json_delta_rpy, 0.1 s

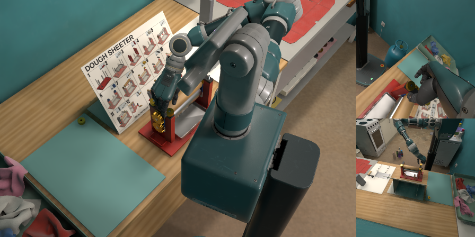R 318 -267 209, 0 0 -100, 10 100 0, 30, tips 15 16 124, 15 77 126, 6 43 74, -10 41 66, -21 39 60. Base. Camera -39 460 1220, 25 -55 -80, -91 -41 0

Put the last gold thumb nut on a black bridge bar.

{"arm": {"position": {"x": 6.0, "y": 7.1, "z": 6.2}, "rotation": {"roll": 0.0, "pitch": 0.0, "yaw": -2.1}}}
